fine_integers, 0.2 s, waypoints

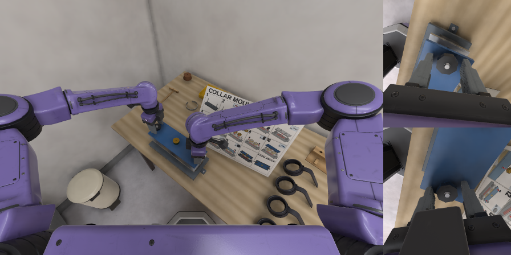R 387 -25 935, 0 0 -100, 100 -5 0, 50. L 533 165 937, 0 0 -100, 92 -40 0, 50. Base. Head 0 55. Camera 123 0 1514, 57 0 -82, 0 -100 0
38663,-2477,93525,-22790,-21619,-61,5027,53347,16473,93744,26234,17266,4,5026,0,0,0,2,9585

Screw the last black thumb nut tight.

38678,-2472,94812,-22814,-21598,-72,5027,53363,16478,95027,26243,17249,-1,5026,2,2,-1,1,9582
